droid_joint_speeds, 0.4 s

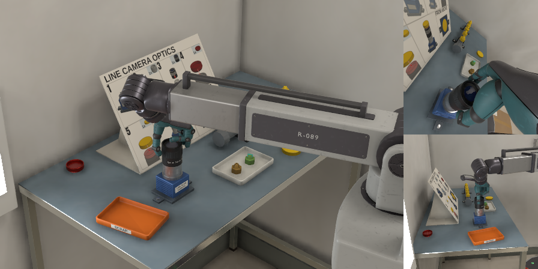R joints -9 90 153 -33 -109 117, 645 -11 146, 0 0 -100, -40 -92 0, 70, tips 15 5 122, 23 90 123, 7 90 123, -8 31 78, -18 32 70. Torso joints 697. Camera -174 1270 1079, 43 -75 -51, -87 -50 1

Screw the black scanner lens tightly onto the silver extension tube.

[-0.04, 0.00, -0.074, -0.13, 0.37, -0.57, 0.24, 0.000, 0.000, 0.000, 0.000, 0.000, 0.000, 0.000, 0.000, 0.000, 0.000, 0.000, 0.000, 0.000, 0.000, 0.000, 0.000]
